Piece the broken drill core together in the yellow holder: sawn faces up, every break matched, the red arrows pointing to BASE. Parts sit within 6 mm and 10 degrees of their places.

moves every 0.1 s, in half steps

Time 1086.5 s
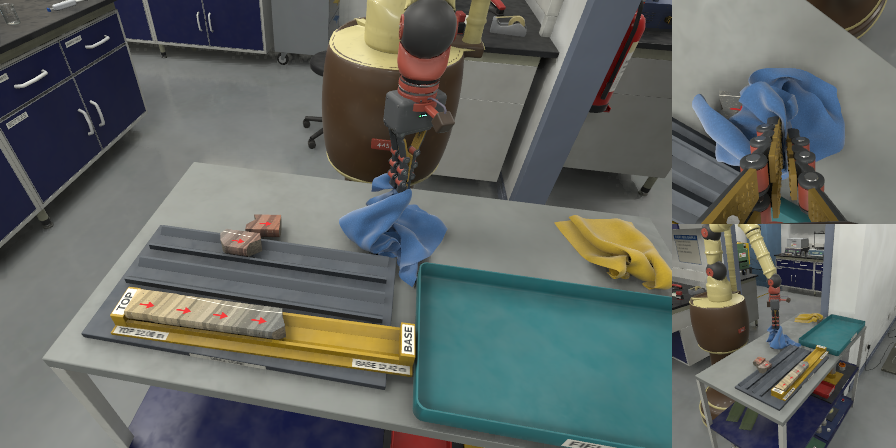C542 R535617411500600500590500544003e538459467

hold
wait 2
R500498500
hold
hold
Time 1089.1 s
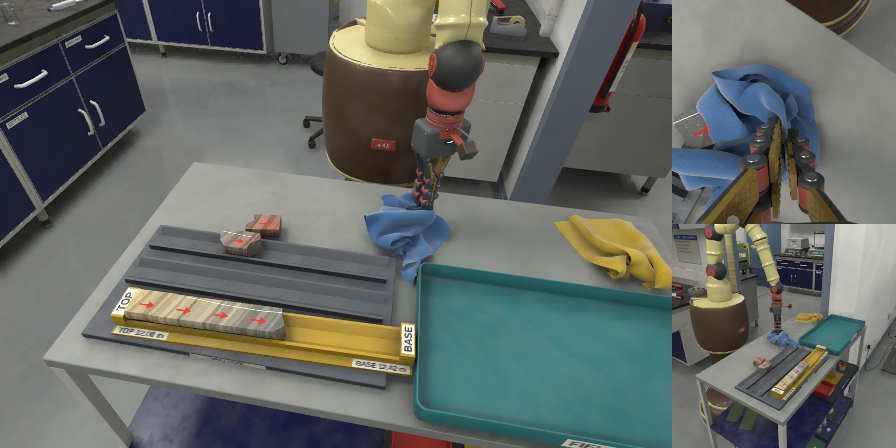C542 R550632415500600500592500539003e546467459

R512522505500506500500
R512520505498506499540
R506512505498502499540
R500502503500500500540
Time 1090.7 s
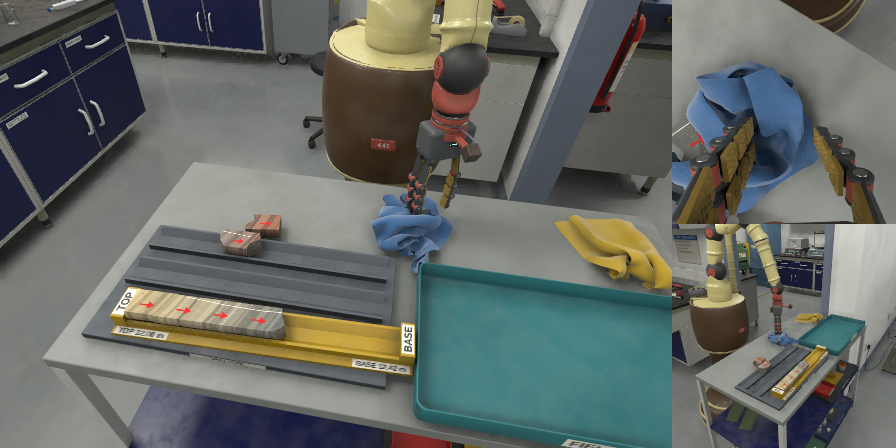C542 R553633415500600500593500536060e547468459

R497444503
R492442501
R481442498
R467452496501504498500
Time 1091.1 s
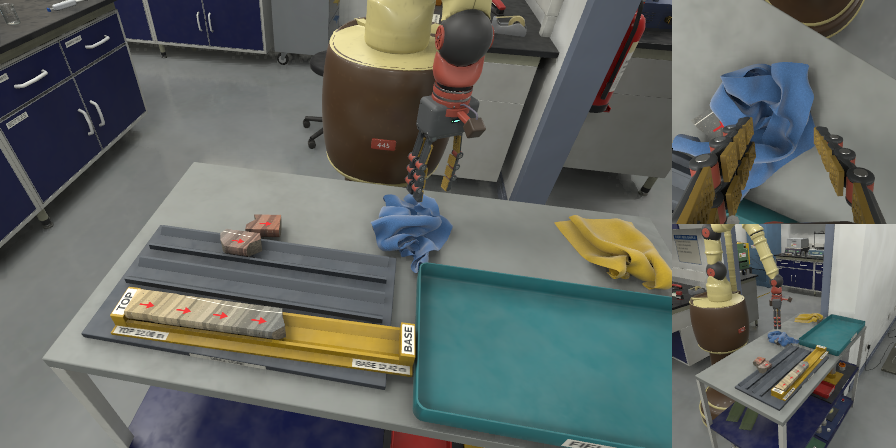C542 R550620415500600499593500536060e546461466

R457462496
R457472499502504501500
R467478499
R480488502502502501500
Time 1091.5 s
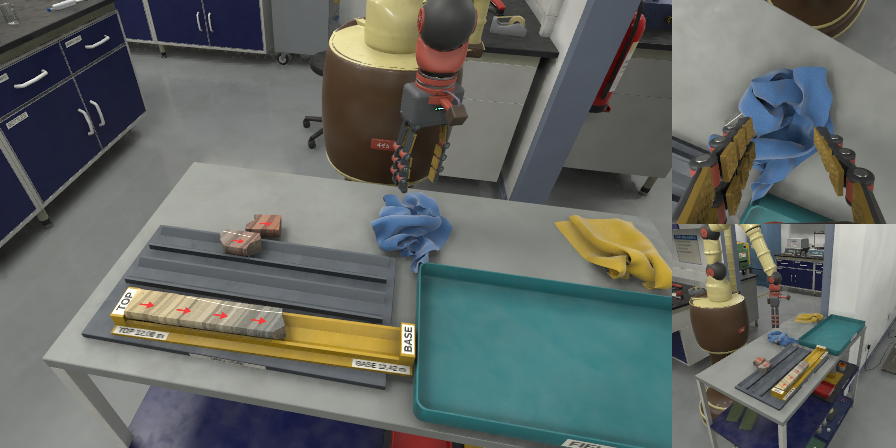C542 R543615414501600500594499533060e541457470

hold
hold
hold
R498498499500484500480
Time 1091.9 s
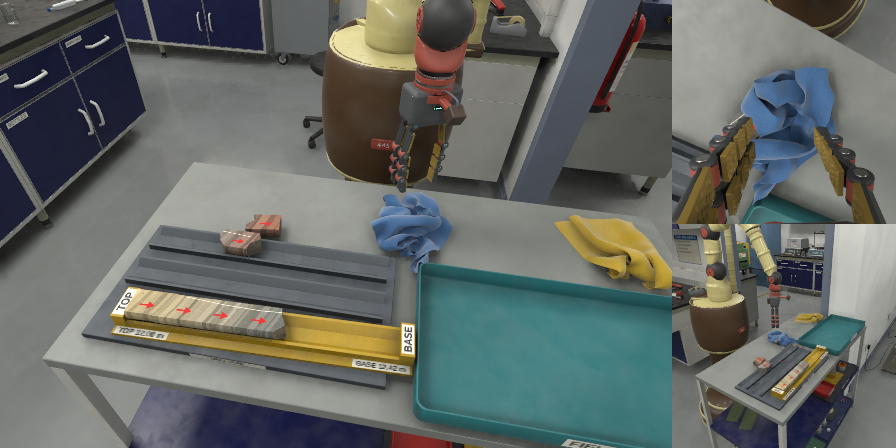C542 R542615414500600501594500534060e541457470

R498500496498464499500
R498502493498442499500
R496502492500424500500
R496502489500414500500
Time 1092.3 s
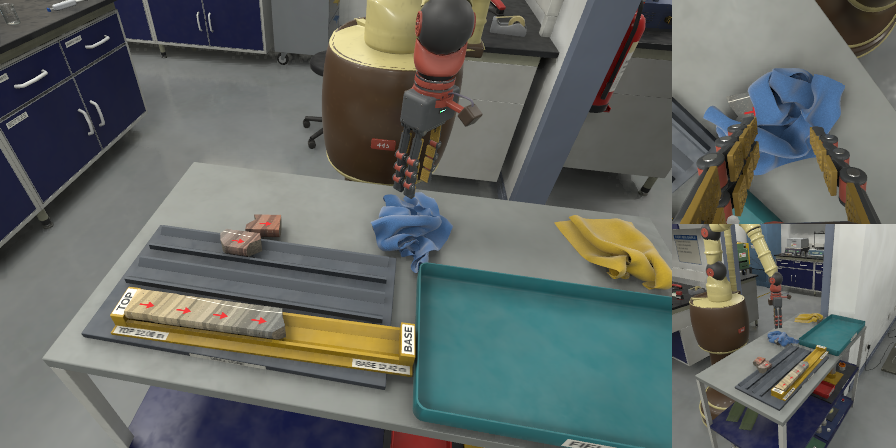C542 R542616413500600501575499566052e541458468

R496504486500410500500
R496506486500410500500
R496506489500410500500
R497504487498408499500
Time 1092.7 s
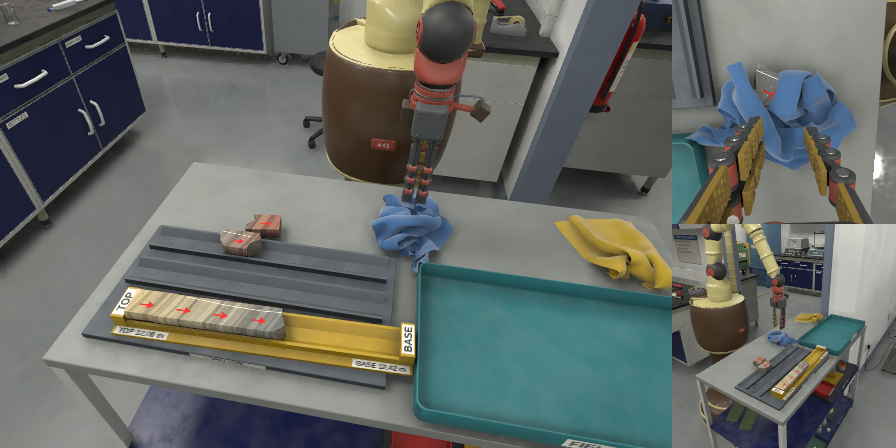C542 R542618409500600501511499599040e541460465

R497504487498408499500
R497506487498408499500
R497506487500410500500
R497506487500414500500
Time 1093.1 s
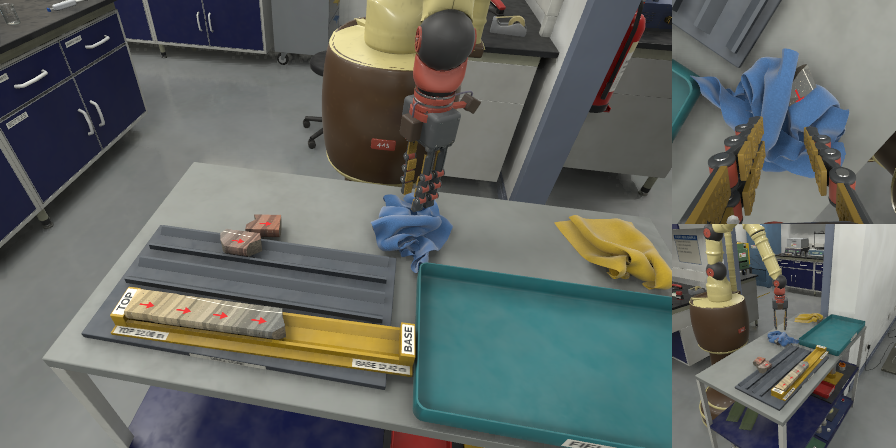C542 R542620406500600501447499585040e541462462

R499512489500422500500
R498526496500448500500
R498538499498476499500
R501540498
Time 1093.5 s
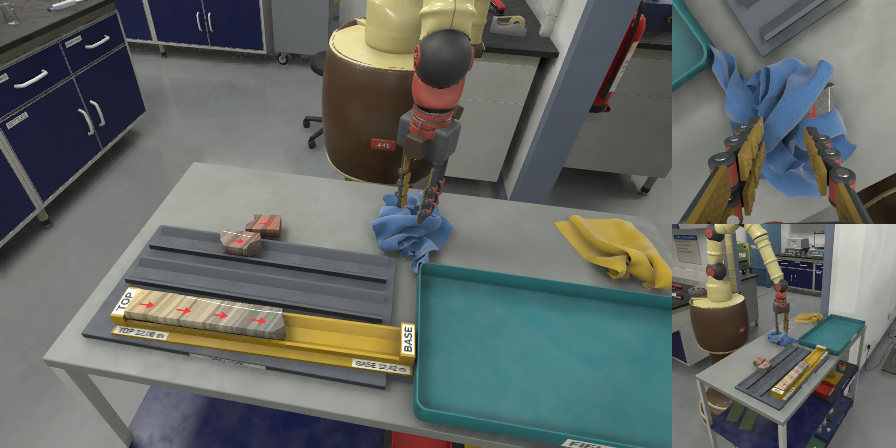C542 R542626404500600501423500564040e541466457

R505532497
R512520492
R517510488499500502500
R517510488
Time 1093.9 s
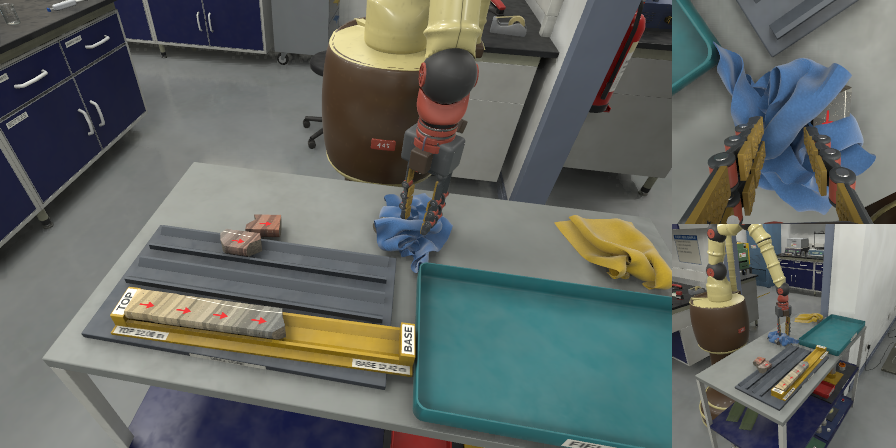C542 R545631402499600501423499564040e542470453

R512516492
R505524497
R500530503
R497532503
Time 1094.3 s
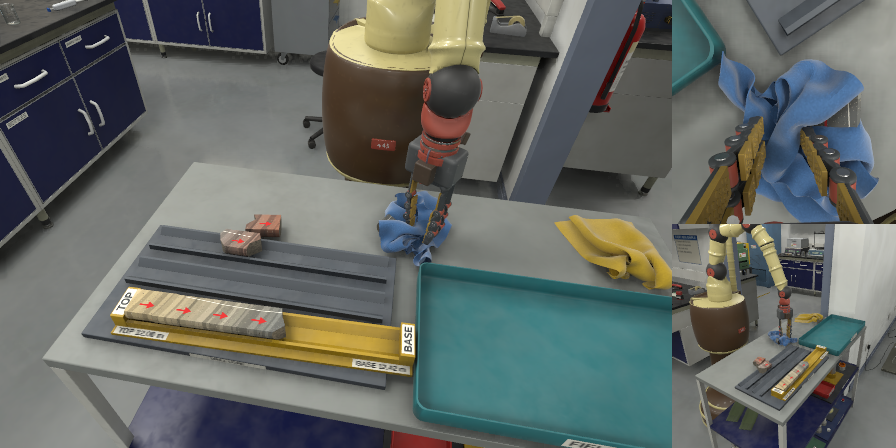C542 R546637401499600501423499564039e544474449

R499528502498500499490
R497518503498500499490
R494508508498500499490
R490502510
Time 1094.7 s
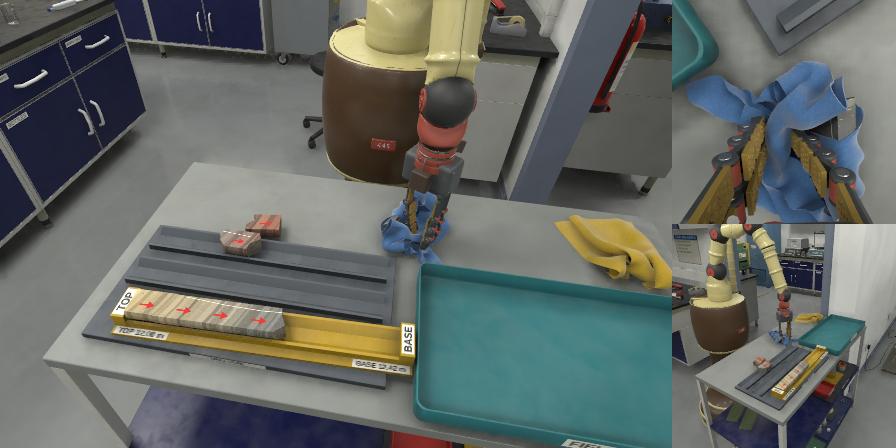C542 R546640401500600500423500564036e543477447

R488498511500500500490
R490498510500500500490
R490498510500500500490
R490498510500500500490
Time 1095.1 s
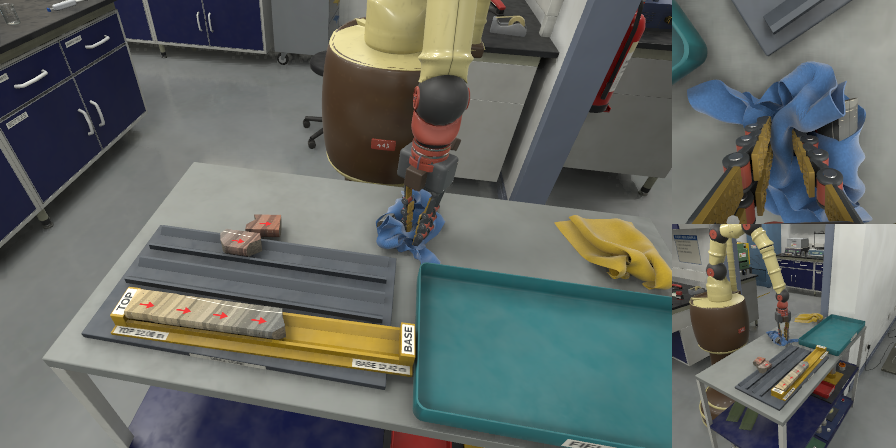C542 R543640403500600500423500564021e542476448

R490498510500500500490
R493500505500500500490
R497500503500500500491
R499498502500500500494
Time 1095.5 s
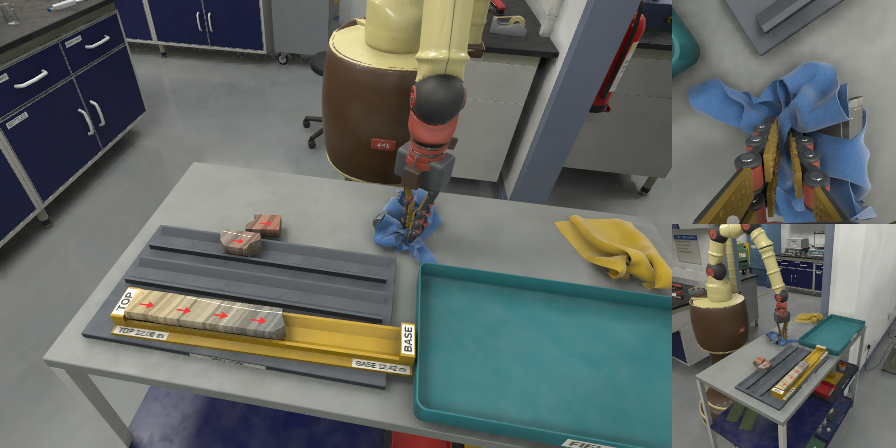C542 R542640404500600500423500564010e541476448

R499498502500500500495
hold
hold
R498496499
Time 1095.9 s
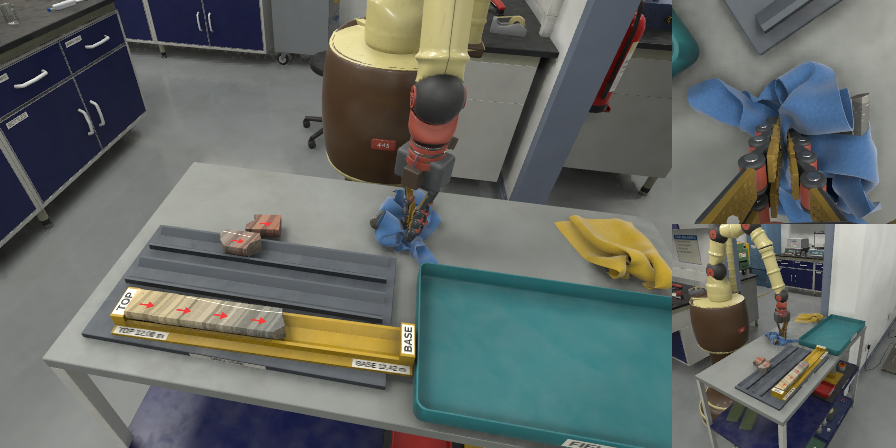C542 R542640404500600500423500564006e541476448

hold
hold
hold
hold
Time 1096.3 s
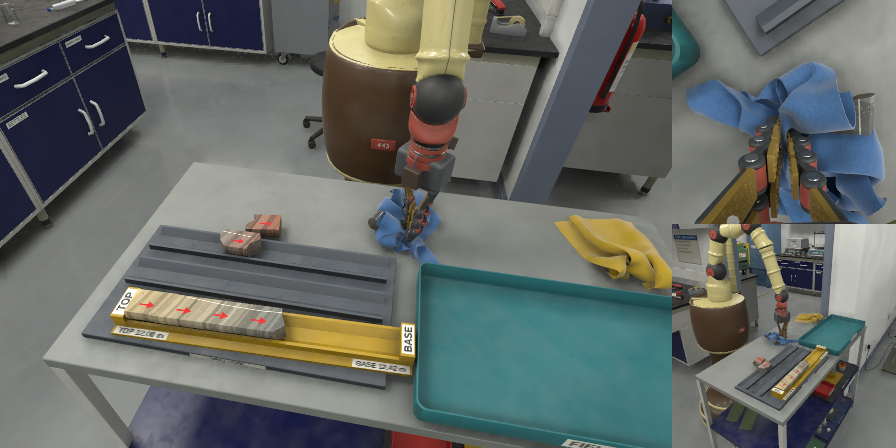C542 R542640404500600501423500564005e541476448

R499498502
hold
hold
hold
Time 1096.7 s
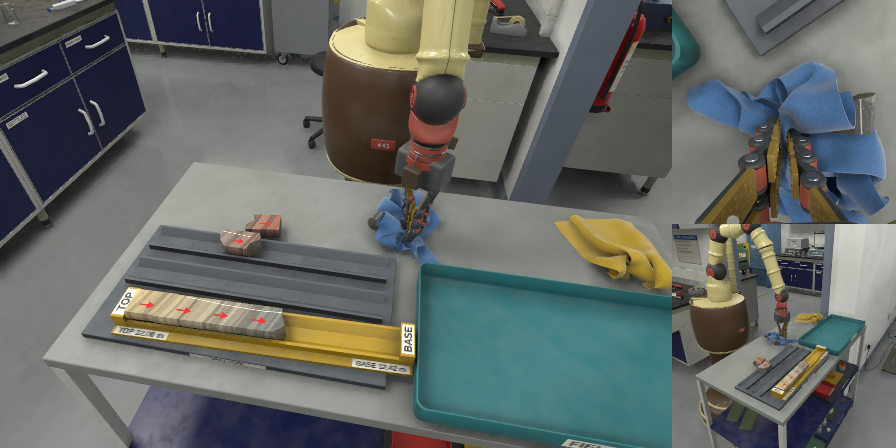C542 R542640404500600500423500564005e541476448

R502498501497500495500
R502498501490500490500
R503496500484500482490
R503494500479500475500
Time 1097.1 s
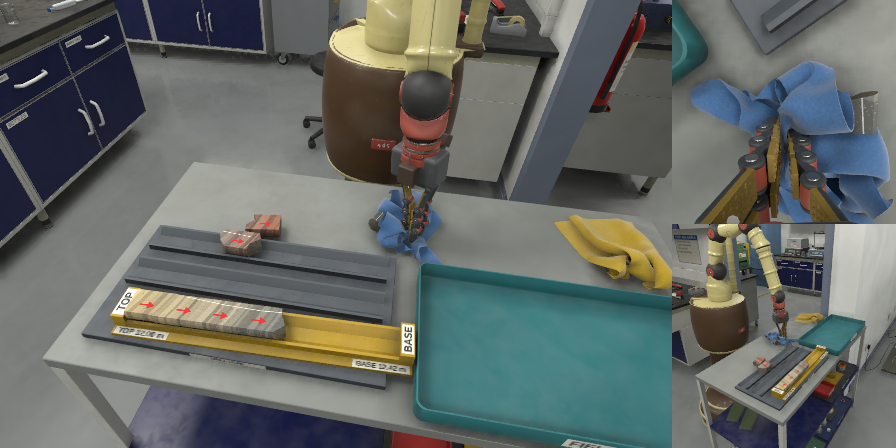C542 R543640403509599493424511564005e539476451

R501494498477500471500
R503494497476500470500
R507494495476500470500
R507494495474500471500
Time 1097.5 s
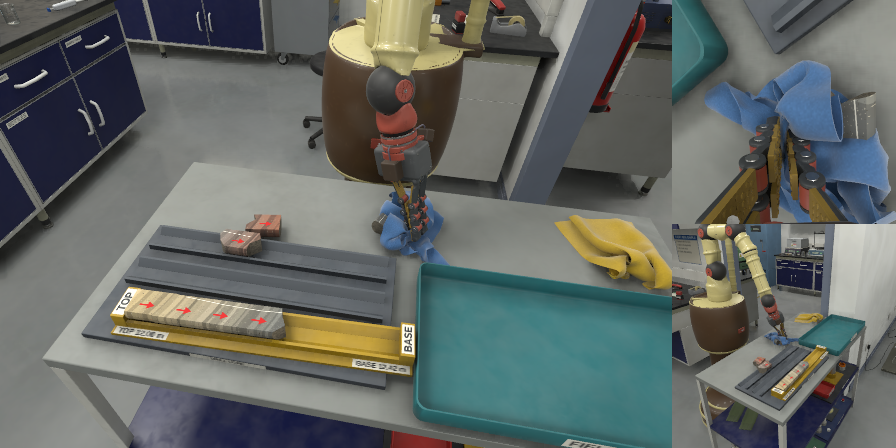C542 R544639403529593477429537560004e533483467

R505494494474500471500
R505494494476500473500e478536523
R504496495481500479500e478518495
R503498497489500486500
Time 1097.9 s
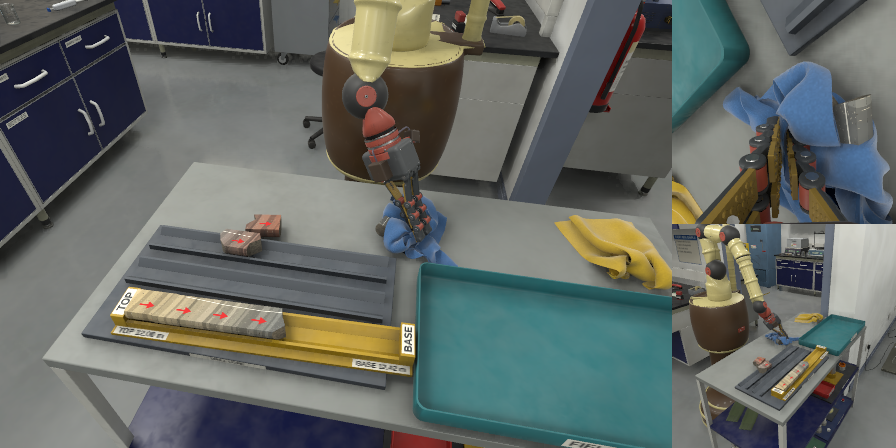C542 R545639401543583464437556553004e529490474

R502498501494500492500
hold
hold
hold
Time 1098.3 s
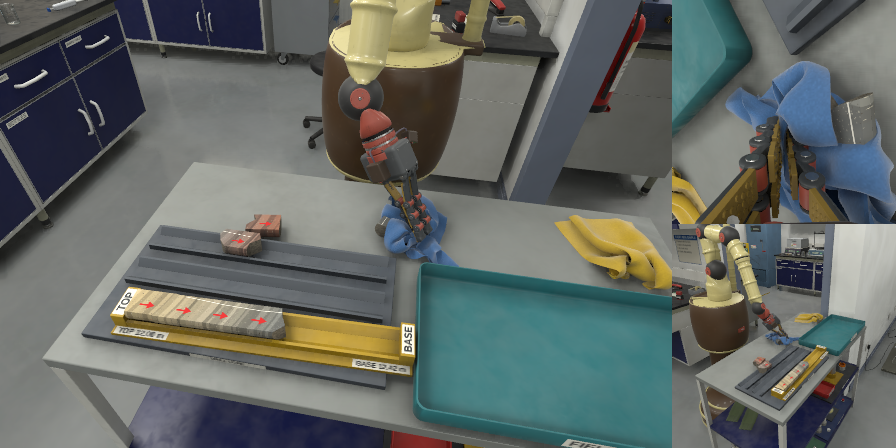C542 R545639401545581463438558552004e528491475

hold
hold
hold
hold
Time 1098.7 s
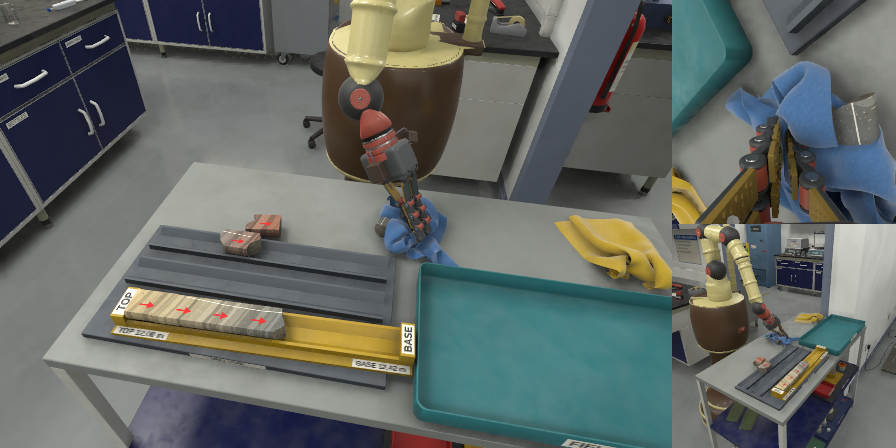C542 R545639401545581463438558552004e528491475

hold
hold
hold
hold
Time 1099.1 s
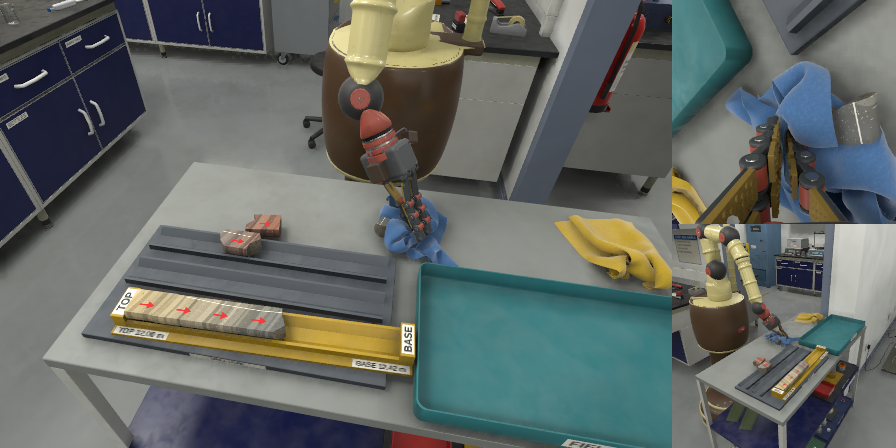C542 R545639401545581463438558552004e528491475

hold
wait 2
R502498501497500495500
R503498500494500492500
R505498497490500487500
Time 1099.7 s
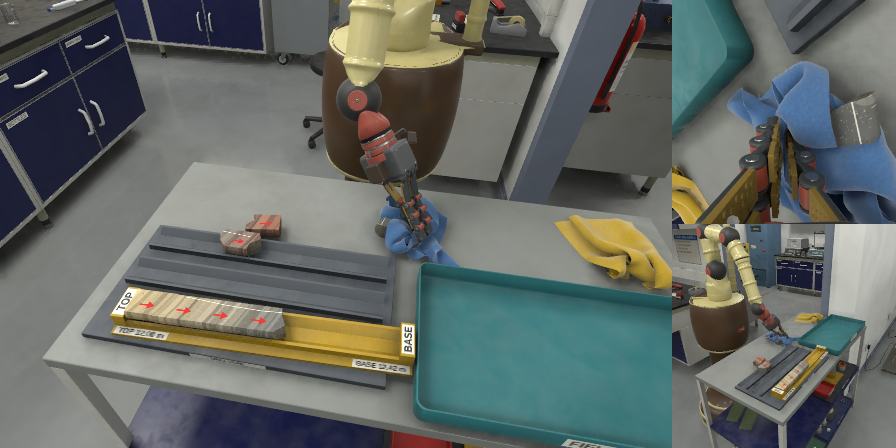C542 R546639401547579461439561551004e527491474

R504496495487500484500
R504496495487500487500
R503496497492500491500
R500496500494500495500
